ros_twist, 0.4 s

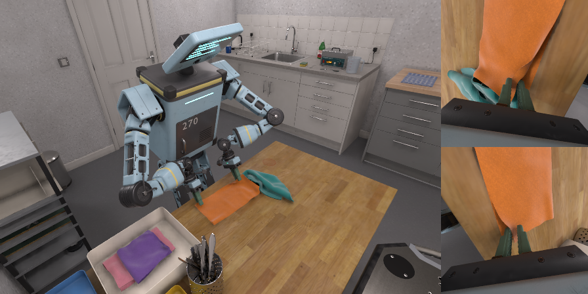R 226 -148 771, 52 -5 -86, 85 -7 52, 13. L 256 109 782, 51 -3 -86, -85 6 -51, 13. Base. Camera 930 -661 1651, -61 58 -54, 71 70 -4

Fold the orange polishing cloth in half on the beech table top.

right_twist: {linear: {x: -0.030, y: -0.006, z: -0.002}, angular: {x: 0.05, y: 0.68, z: 0.00}}
right_gripper: {position: 0.026}
left_twist: {linear: {x: -0.030, y: 0.015, z: 0.003}, angular: {x: 0.06, y: 0.68, z: 0.00}}
left_gripper: {position: 0.026}
cmd_vel: {linear: {x: 0.000, y: 0.000}, angular: {z: 0.000}}
